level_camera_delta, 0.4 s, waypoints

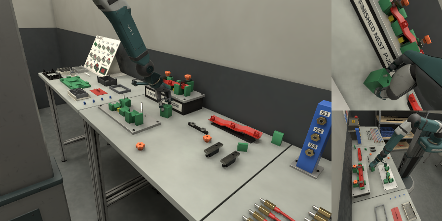R 14 408 936, 21 97 -14, 55 0 83, 26, tips 15 18 124, 15 75 125, 6 43 74. Base. Camera 445, 1 42 91, 100 -3 0

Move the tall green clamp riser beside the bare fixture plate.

R500500500500500500480t501522496i502478495m500500497
